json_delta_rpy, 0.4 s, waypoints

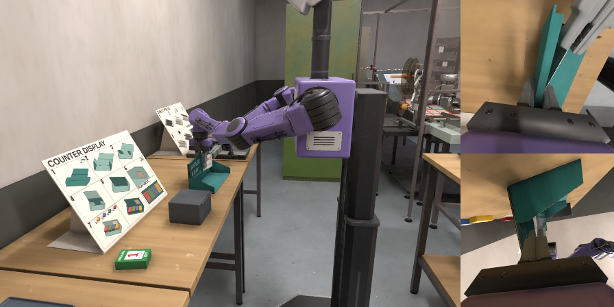R 496 -219 978, 30 90 -31, -95 32 1, 4. L 529 -136 950, 0 0 -100, -99 11 0, 16. Base. Camera 178 1159 1374, 16 -95 -27, -99 -16 -3

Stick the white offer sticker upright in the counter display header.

{"right": {"position": {"x": -7.1, "y": -20.5, "z": 6.2}, "rotation": {"roll": 0.1, "pitch": 0.2, "yaw": 0.3}, "grip": 0.07}, "left": {"position": {"x": 1.2, "y": 0.0, "z": -0.2}, "rotation": {"roll": -0.1, "pitch": -0.3, "yaw": 0.4}, "grip": 0.12}, "base": {"forward": -0.6, "left": 0.0, "turn_left": 0.0}}
